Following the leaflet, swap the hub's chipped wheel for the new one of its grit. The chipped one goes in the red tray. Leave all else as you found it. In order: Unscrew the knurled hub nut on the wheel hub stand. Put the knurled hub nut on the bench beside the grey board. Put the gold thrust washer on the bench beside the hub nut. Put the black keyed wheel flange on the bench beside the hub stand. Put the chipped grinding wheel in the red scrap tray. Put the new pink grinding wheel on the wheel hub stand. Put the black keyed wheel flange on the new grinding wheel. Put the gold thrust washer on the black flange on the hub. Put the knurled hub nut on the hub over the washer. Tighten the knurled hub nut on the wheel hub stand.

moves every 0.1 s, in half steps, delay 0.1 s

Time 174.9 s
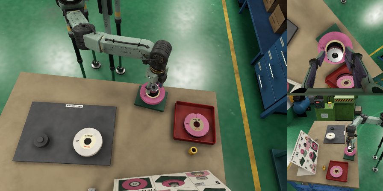C561 R530711377500600500562500578058e452674415

R500500500500392500500
R500500500500394500500
R500502500500396500500e502506499
R500500500500394500500
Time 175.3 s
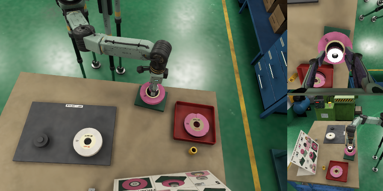C561 R530711377500600500490500600058e452675414

R500500500500392500500
R500500500500394500500e499504498
R498502501500392500500
R498500501500392500500
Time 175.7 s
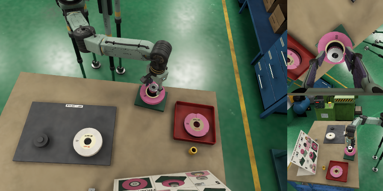C561 R530711377500600500423500564058e452676414

R500500500500394500500e500504500
R502498499499394498500
R500498500500394500500
R500500500500392500500e500504500
